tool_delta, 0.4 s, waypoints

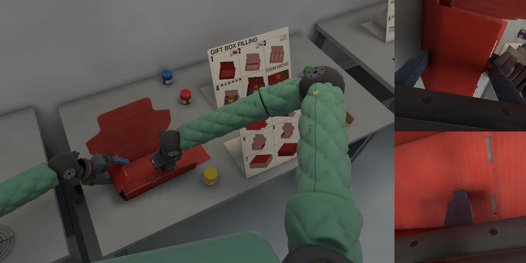R -102 1060 623, -22 97 10, 84 13 53, 0. L -256 977 554, 61 71 35, 61 -70 36, 98. Base. Camera 1076, 3 80 61, 100 -4 0

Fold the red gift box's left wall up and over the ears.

R496501515501500500500 L500502509500500500484 B500500500
